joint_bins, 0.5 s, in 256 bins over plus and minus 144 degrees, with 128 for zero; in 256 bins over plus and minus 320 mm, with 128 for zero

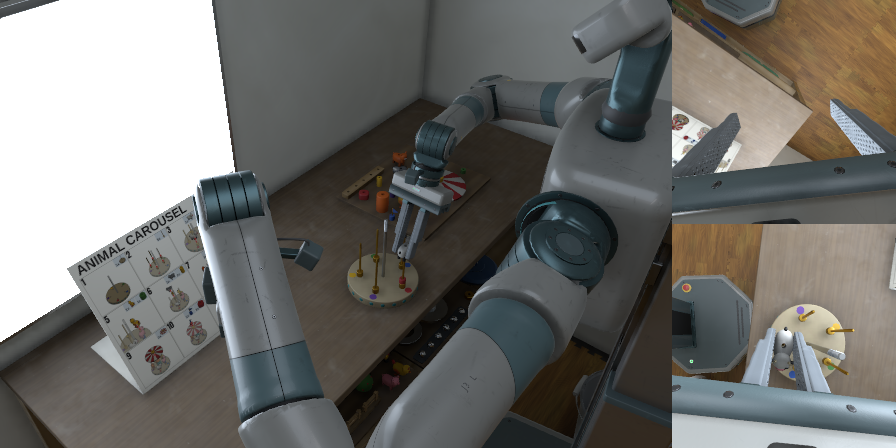R joints 60 41 -77 138 -115 82 13, 406 -78 904, 6 33 -94, 98 -19 0, 25. L joints 106 86 -79 125 107 -111 75, 384 481 1154, 0 0 -100, -55 83 0, 128. Torso joints 746. Base. Camera 19 877 1818, 39 -67 -63, -86 -50 -1

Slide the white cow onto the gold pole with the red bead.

127 128 128 128 127 128 128 32 128 128 128 128 128 128 128 255 128 128 128 128
